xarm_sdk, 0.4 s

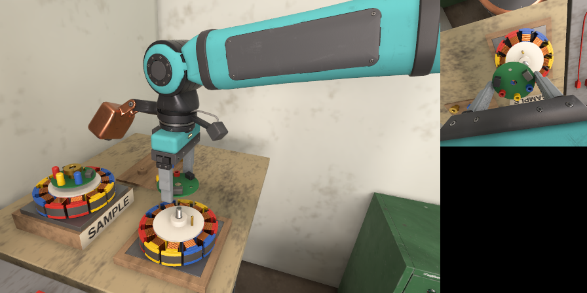R 513 40 124, 0 -1 -100, -29 96 -1, 83. Base. Camera 215 364 408, 49 -77 -42, -83 -56 6
arm.set_servo_cartesian([513.0, 40.3, 123.8, -179.6, -0.1, -163.3])
arm.set_gripper_position(642)
base.move(0.0, 0.0, 0.0)

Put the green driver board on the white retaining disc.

arm.set_servo_cartesian([486.1, 65.9, 105.5, -180.0, -0.2, -163.3])
arm.set_gripper_position(565)
base.move(0.1, -0.2, 0.0)
